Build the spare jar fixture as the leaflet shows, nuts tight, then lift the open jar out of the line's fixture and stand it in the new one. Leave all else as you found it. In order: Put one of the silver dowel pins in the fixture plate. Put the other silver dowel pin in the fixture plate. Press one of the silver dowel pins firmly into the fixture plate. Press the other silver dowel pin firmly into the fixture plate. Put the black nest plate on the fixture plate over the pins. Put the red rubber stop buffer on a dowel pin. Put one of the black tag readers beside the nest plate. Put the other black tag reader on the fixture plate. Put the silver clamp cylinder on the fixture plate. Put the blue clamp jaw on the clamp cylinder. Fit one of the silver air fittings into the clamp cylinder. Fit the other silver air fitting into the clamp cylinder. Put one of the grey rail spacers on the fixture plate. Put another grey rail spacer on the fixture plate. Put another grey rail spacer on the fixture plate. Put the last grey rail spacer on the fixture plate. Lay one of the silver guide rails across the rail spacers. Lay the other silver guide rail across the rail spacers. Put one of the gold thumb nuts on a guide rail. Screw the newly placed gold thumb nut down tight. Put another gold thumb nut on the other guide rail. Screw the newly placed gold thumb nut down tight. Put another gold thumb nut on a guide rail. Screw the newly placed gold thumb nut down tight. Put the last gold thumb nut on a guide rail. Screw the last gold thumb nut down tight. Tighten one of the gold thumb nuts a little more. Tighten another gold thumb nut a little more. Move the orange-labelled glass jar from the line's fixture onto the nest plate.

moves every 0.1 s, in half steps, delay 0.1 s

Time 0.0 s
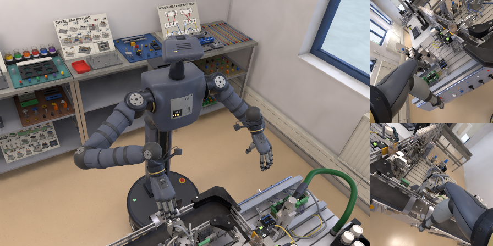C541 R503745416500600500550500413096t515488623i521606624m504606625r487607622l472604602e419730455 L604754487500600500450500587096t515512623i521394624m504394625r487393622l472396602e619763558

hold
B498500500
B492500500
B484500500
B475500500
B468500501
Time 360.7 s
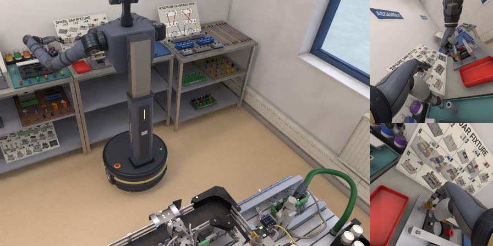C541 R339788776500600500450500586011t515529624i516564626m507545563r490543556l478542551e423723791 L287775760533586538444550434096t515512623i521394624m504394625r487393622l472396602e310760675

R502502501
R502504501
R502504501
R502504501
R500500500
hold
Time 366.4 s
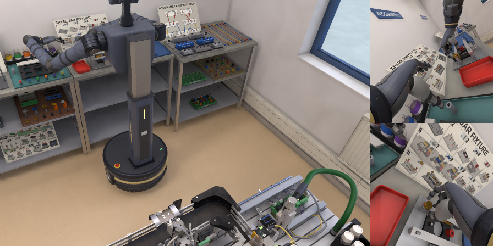C541 R339788777500600500450500586011t501528625i530564626m507545569r490542561l479541556e423723791 L287775760533586538444550434096t515512623i521394624m504394625r487393622l472396602e310760675

Rt505510499i496490498
Rt509510499i493489497
Rt508505500i494493498
Rt508504500
Rt509504500i494494498
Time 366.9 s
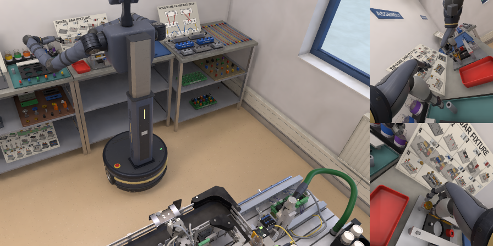C541 R339788777500600500449500586001t502535624i529558626m507545569r490542561l479541556e423723791 L287775760533586538444550434096t515512623i521394624m504394625r487393622l472396602e310760675

Rt510505499i494494497
Rt511505498i493494497
Rt511506498i493493497
Rt511507497i493492497
Rt510509497i494491497
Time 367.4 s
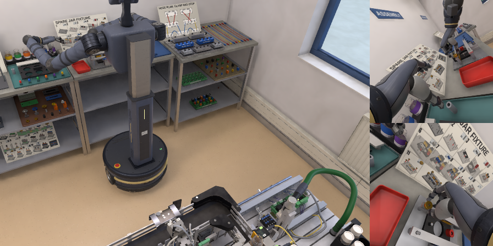C541 R339788777500600500449500586009t509530625i521563626m507545569r490542561l479541556e423723792 L287775760533586538444550434096t515512623i521394624m504394625r487393622l472396602e310760675

Rt509510497
Rt504499500i498501500
Rt502497500i499504500
Rt501496500i500505500
Rt495497500i504503500
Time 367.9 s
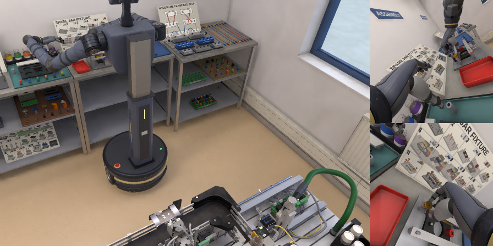C541 R339788777500600500450500586014t516526625i515566626m507545569r490542561l479541556e423723792 L287775760533586538444550434096t515512623i521394624m504394625r487393622l472396602e310760675

Rt489501500i511500500
Rt484506500i515495500
Rt486508500i514492500
Rt493509499i506491499
Rt502510499i498490498
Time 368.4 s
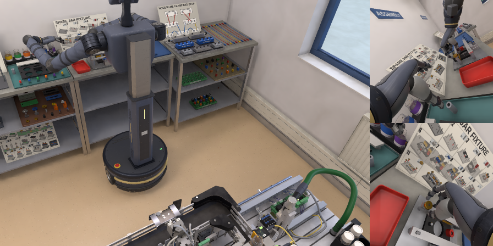C541 R339788777500600500450500586009t499530625i532562626m507545569r490542561l479541556e423723792 L287775760533586538444550434096t515512623i521394624m504394625r487393622l472396602e310760675

Rt508511499i493489498
Rt510506500i494492498
Ri495493498
Rt509504499i495494497
Rt509505499i494494497
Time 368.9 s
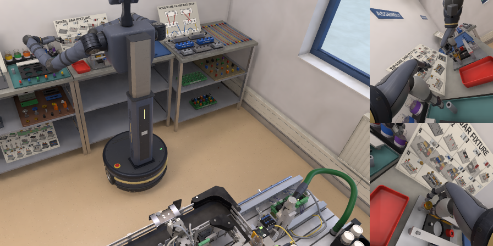C541 R339788777500600500450500586002t503535625i528558626m507545569r490542561l479541556e423723792 L287775760533586538444550434096t515512623i521394624m504394625r487393622l472396602e310760675

Rt510505498i493494497
Rt511506498i493493497
Rt511507498i493492497
Rt511508497i494491497
Rt510510497i496491497
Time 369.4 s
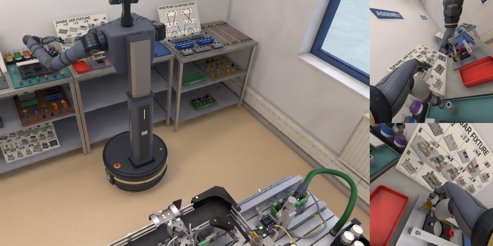C541 R339788777500600500449500586010t510529625i519563626m507545569r490542561l479541556e423723792 L287775760533586538444550434096t515512623i521394624m504394625r487393622l472396602e310760675

Rt505500500i497501500
Rt503498500i498503500
Rt502496500i499505500
Rt499497500i502503500
R500500500t491499500i508501500
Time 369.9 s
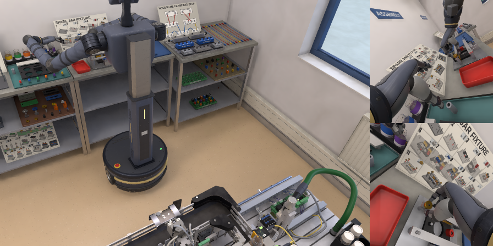C541 R339788777500600500449500586015t516525625i515567626m507545569r490542561l479541556e423723792 L287775760533586538444550434096t515512623i521394624m504394625r487393622l472396602e310760675

Rt485504500i513496500
Rt484508500i514493500
Rt490509500i509492500
Rt500510499i502491499
Rt507511499i496490498
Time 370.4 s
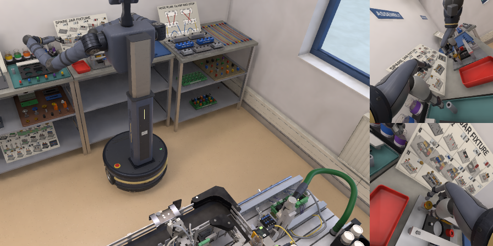C541 R339788777500600500450500586006t498531625i531561626m507545569r490542561l479541556e423723792 L287775760533586538444550434096t515512623i521394624m504394625r487393622l472396602e310760675

Rt509510499i494490497
Rt508505500i494493498
Rt509504500
Rt509504499i494494497
Rt511504498i494494497
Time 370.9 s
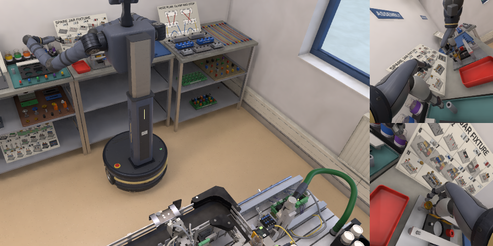C541 R339788777500600500450500586002t503535625i528559626m507545569r490542561l479541556e423723792 L287775760533586538444550434096t515512623i521394624m504394625r487393622l472396602e310760675

Rt511505498i493493497
Rt511506498i493493497
Rt511508497i494492497
Rt510509497i495491497
hold
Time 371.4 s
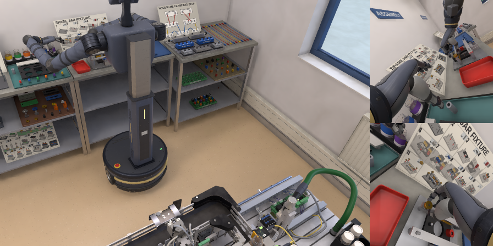C541 R339789777500600500450500586010t511529625i518563626m507545569r490542561l479541556e423723792 L287775760533586538444550434096t515512623i521394624m504394625r487393622l472396602e310760675

Rt504499500i497502500
Rt503496500i499505500
Rt501496500i500505500
Rt495498500i506503500
Rt487502500i511498500
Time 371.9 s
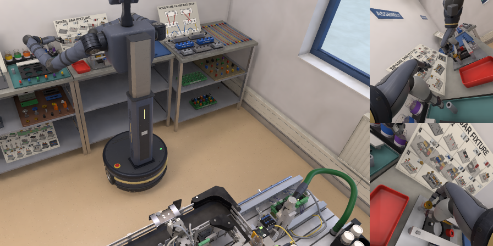C541 R339788776500600500449500586016t516525625i515568626m507545569r490542561l479541556e423723792 L287775760533586538444550434096t515512623i521394624m504394625r487393622l472396602e310760675

Rt484506500i515494500
Rt487509500i511491500
Rt496509499i505492499
Rt504510499i498490498
Rt509511499i494490498
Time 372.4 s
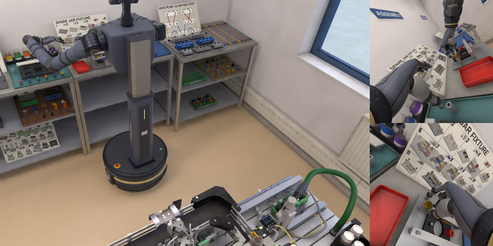C541 R339788777500600500450500586003t499534625i531559626m507545569r490542561l479541556e423723791 L287775760533586538444550434096t515512623i521394624m504394625r487393622l472396602e310760675

Rt508505500
Rt508505500i494493498
Rt509504499i495494497
Rt510504499i494494497
Rt511505498i494494497
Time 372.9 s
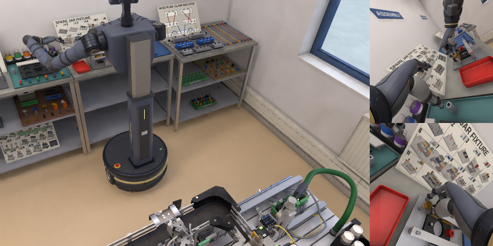C541 R339788777500600500449500586003t503534625i527560626m507545569r490542561l479541556e423723792 L287775760533586538444550434096t515512623i521394624m504394625r487393622l472396602e310760675

Rt511506498i493493497
Rt511507498i493492497
Rt511509497i494491497
Ri496491497
Rt505500500i497501500
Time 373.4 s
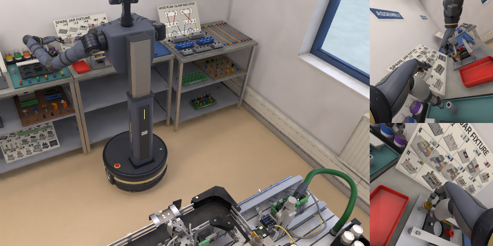C541 R339788777500600500450500586011t513528625i517563626m507545569r490542561l479541556e423723792 L287775760533586538444550434096t515512623i521394624m504394625r487393622l472396602e310760675

Rt503497500i498504500
R498500499t502496500i499505500
Rt498497500i503503500
Rt490500500i509500500
Rt484505500i514495500
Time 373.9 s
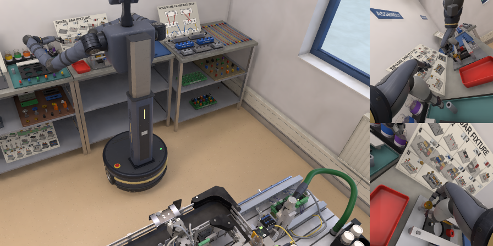C541 R339789776500600500450500586017t515525625i517568626m507545569r490542561l479541556e423723791 L287775760533586538444550434096t515512623i521394624m504394625r487393622l472396602e310760675

Rt484508500i514492500
Rt492509499i508492499
Rt501510499i500491498
Rt508511499i494490498
Rt509509499i494490498
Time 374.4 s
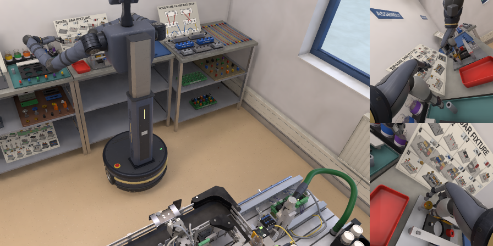C541 R339789777500600500450500586001t500535624i531558625m507545569r490542561l479541556e423723791 L287775760533586538444550434096t515512623i521394624m504394625r487393622l472396602e310760675

Rt509505500i495493498
Rt509504500i495494498
Rt510504499i494494497
Rt510505498i493494497
Rt511505498i493494497
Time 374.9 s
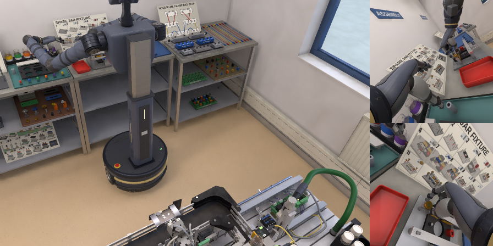C541 R339788777500600500449500586004t504533625i526560626m507545569r490542561l479541556e423723791 L287775760533586538444550434096t515512623i521394624m504394625r487393622l472396602e310760675

Rt512507498i493493497
Rt512508498i494492497
Ri495491497
Rt508510497
Rt503498499i498502500
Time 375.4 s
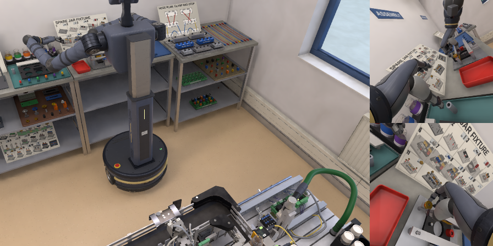C541 R339789777500600500450500586011t514529625i516564626m507545569r490542561l479541556e423723791 L287775760533586538444550434096t515512623i521394624m504394625r487393622l472396602e310760675

Rt502496499i499505500
Rt500496500i501505500
Rt494498500i507502500
Rt486503500i513498500
Rt484507500i515493500
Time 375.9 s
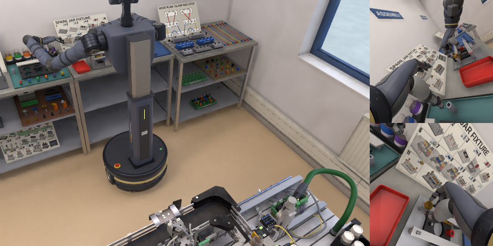C541 R339789776500600500449500586017t512524624i519568626m507545569r490542561l479541556e423723791 L287775760533586538444550434096t515512623i521394624m504394625r487393622l472396602e310760675

Rt488509500i510492500
Rt497509500i503491499
Rt505510499i496490498
Rt509511499i494489497
Rt509506500i495493498
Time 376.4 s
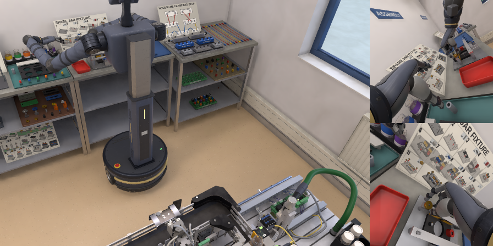C541 R339789777500600500450500586001t501535624i530558626m507545569r490542561l479541556e423723791 L287775760533586538444550434096t515512623i521394624m504394625r487393622l472396602e310760675

Rt509505500i495493498
Rt509505499i494494498
Rt510505499
Rt510505498i493494497
Rt511506498i493493497
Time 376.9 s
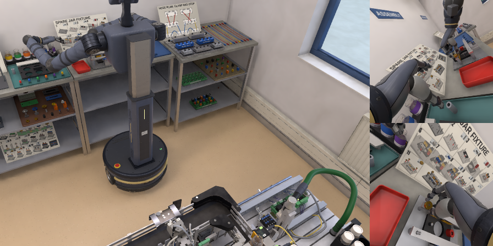C541 R339789777500600500449500586005t504533625i526560626m507545569r490542561l479541556e423723791 L287775760533586538444550434096t515512623i521394624m504394625r487393622l472396602e310760675

Rt511507498i493493497
Rt511509498i495492497
Ri497491497
Rt504499500i498501500
Rt501496500i499504500
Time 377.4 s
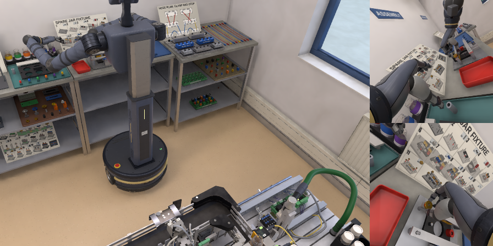C541 R339789777500600500450500586010t513529625i517564626m507545569r490542561l479541556e423723791 L287775760533586538444550434096t515512623i521394624m504394625r487393622l472396602e310760675

Rt500495499i500504500
Rt496497499i504503499
Rt490501500i510499500
Rt486506500i514495500
Rt487508500i512492500
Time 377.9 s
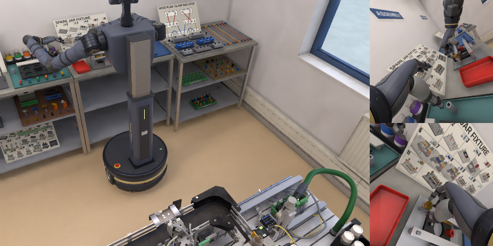C541 R339789777500600500450500586016t507525625i523567626m507545569r490542561l479541556e423723791 L287775760533586538444550434096t515512623i521394624m504394625r487393622l472396602e310760675

Rt495509499i505492499
Rt503510500i498491499
Rt509511499i494490498
Rt510506500
Ri495493498
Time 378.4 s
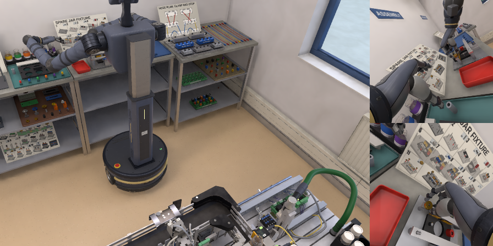C541 R339789777500600500450500586000t501536625i529558626m507545569r490542561l479541556e423723791 L287775760533586538444550434096t515512623i521394624m504394625r487393622l472396602e310760675

hold
hold
Ri496493497
Rt508506499
Ri496493497
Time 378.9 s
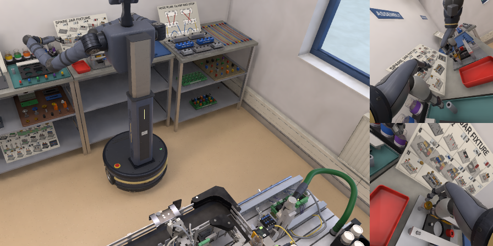C541 R339788777500600500449500586003t503534625i528559626m507545569r490542561l479541556e423723791 L287775760533586538444550434096t515512623i521394624m504394625r487393622l472396602e310760675

Rt508506499
Ri496493498
Rt506508498i497491497
Rt503504499i499495498
Rt499499500i502501500
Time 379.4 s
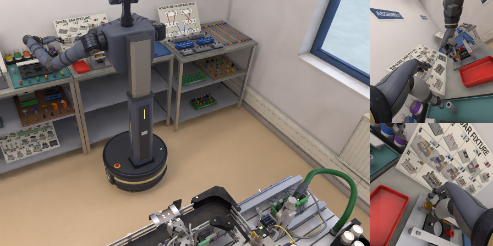C541 R339789777500600500450500586005t504533624i526560626m507545569r490542561l479541556e423723791 L287775760533586538444550434096t515512623i521394624m504394625r487393622l472396602e310760675

Rt497496500i503504500
Rt499495500i500505500
Rt504494500i495505500
Rt509494500i490505500
Rt511496500i489503500
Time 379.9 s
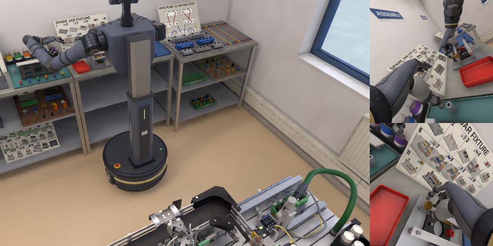C541 R339789777500600500450500586014t506526624i523567626m507545569r490542561l479541556e423723791 L287775760533586538444550434096t515512623i521394624m504394625r487393622l472396602e310760675

Rt499501500i501500500
Rt503500500i497501499m500499504r500499503l500499501
Rt504500500i497501499m500499505r500498504l500499503
Rt506505500i494500499r500498504l500499503
Rt503506500i497497500
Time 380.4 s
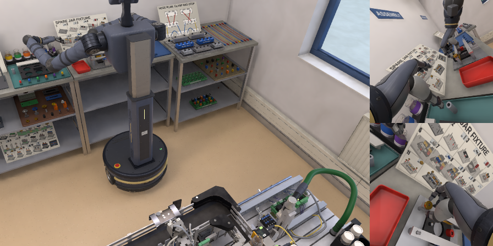C541 R339789777500600500450500586015t514526624i516569625m507544574r490540565l479539559e423723791 L287775760533586538444550434096t515512623i521394624m504394625r487393622l472396602e310760675

hold
Rt501500500i500496500
Ri500495500
Rt501504499i501497499
Rt501510497i501494498m500500498r500501498l500500498
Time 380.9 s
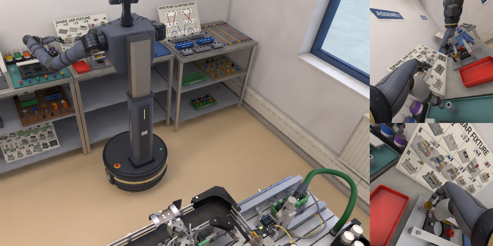C541 R339789777500600500450500586012t515527625i515565626m507544574r490540566l479539559e423723791 L287775760533586538444550434096t515512623i521394624m504394625r487393622l472396602e310760675

Rt501513497i501493498m500500497r500500497
Rl501500497
Rm500500497r500500497
Rt501510498i501492498m500500497r500500497l501500498
Rm500500497l500500498
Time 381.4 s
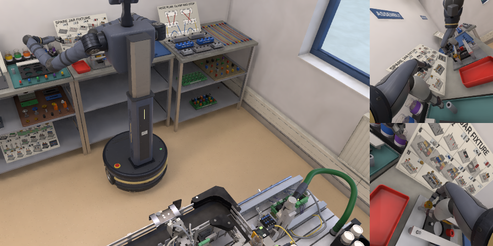C541 R339789776500600500450500586010t515529624i515565625m507544570r490540562l479539556e423723791 L287775760533586538444550434096t515512623i521394624m504394625r487393622l472396602e310760675

Rm500500497r500500497l500500498
hold
Rm500500497r500500497l500501498
hold
Rm500500497r499501498l500501498
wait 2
Rm500501498r500501499l500501499
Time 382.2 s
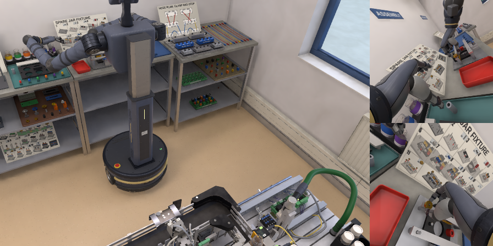C541 R339789776500600500450500586011t515529625i515565625m507545563r490541557l478541552e423723791 L287775760533586538444550434096t515512623i521394624m504394625r487393622l472396602e310760675

hold
hold
Rr500502499
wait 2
Rt501507498i501493498m500500501r500499501l500500501
Rt500498500i500503500m500500502r500499502
Rt499495500i501505500m500500503r500499503l500499502
Rt495497500i505504500l501499502
Rt489501500i511500500m500500502r500499502l501499502
